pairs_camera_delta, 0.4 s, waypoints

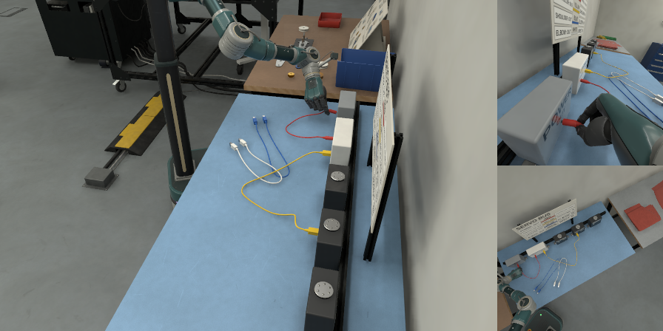R 304 -209 1518, 47 80 39, -30 55 -78, 0, tips 12 48 121, 17 52 125, 6 44 64, -10 41 57, -22 41 52. Base. Camera 845, -3 -78 -63

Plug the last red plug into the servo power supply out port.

position x=+11 y=-3 z=-4 rotation rx=+0.0 ry=+0.1 rz=-0.7 thumb thumb_x=+8 thumb_y=+29 thumb_z=-18 index index_x=+8 index_y=-36 index_z=-23 middle middle_x=+0 middle_y=+1 middle_z=-1 ring ring_x=-1 ring_y=+1 ring_z=-1 little little_x=+0 little_y=+0 little_z=+0 | base forward=+0 left=+0 turn_left=+0.0
